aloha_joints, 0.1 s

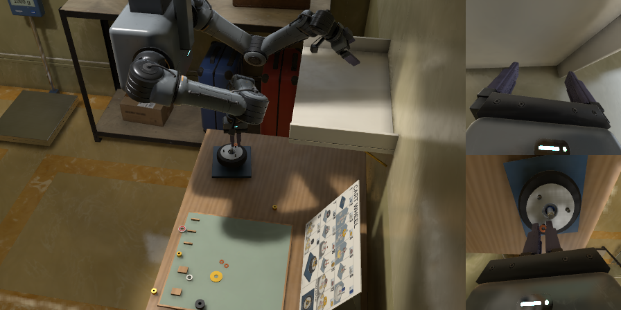R joints 70 -9 -116 94 -69 -21 91, 248 83 89, 0 0 -100, -98 -22 0, 14. L joints 46 12 -18 97 -27 -107 41, 662 243 462, 59 38 -71, -22 92 31, 94. Torso joints 618. Base. Camera 529 -1406 1459, -14 71 -69, 98 18 -2
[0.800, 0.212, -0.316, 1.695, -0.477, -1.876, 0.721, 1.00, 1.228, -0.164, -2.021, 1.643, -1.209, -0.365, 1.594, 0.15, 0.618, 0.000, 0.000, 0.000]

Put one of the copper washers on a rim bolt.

[0.801, 0.212, -0.317, 1.695, -0.477, -1.876, 0.721, 1.00, 1.214, -0.165, -2.034, 1.621, -1.191, -0.374, 1.574, 0.08, 0.618, 0.000, 0.000, 0.000]
